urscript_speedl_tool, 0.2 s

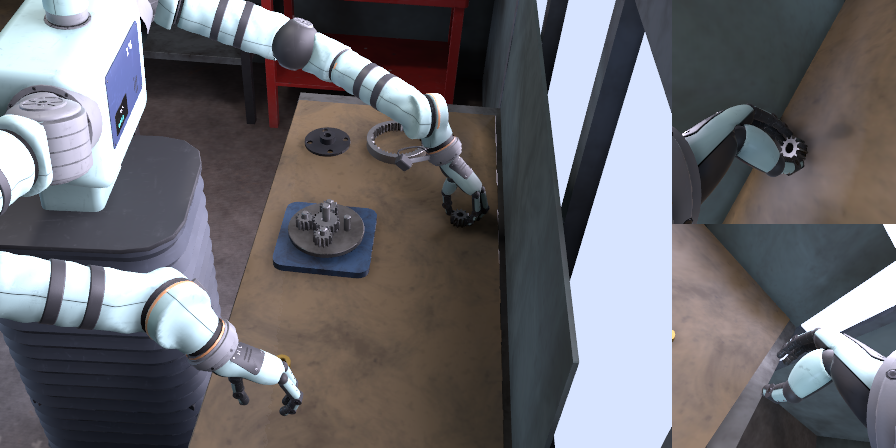R -88 832 580, 0 100 0, 99 0 -16, 41, tips 13 12 104, 20 66 105, 5 66 106. L 234 939 1064, 0 100 0, -86 0 51, 28, tips 13 -17 105, 20 -59 106, 5 -58 105. Camera 1822, 0 67 74, 100 0 0

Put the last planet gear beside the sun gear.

speedl(in_tool([0.000, 0.000, 0.000, 0.00, 0.00, 0.00]), a=5) # right
rq_move(125) # right
set_thumb([0.000, 0.000, 0.000]) # right
set_index([0.000, 0.000, 0.000]) # right
set_middle([0.000, 0.000, 0.000]) # right
speedl(in_tool([0.000, 0.000, 0.000, 0.00, 0.00, 0.00]), a=5) # left
rq_move(219) # left
set_thumb([0.002, -0.026, -0.005]) # left
set_index([-0.001, 0.008, -0.006]) # left
set_middle([0.000, 0.009, -0.003]) # left
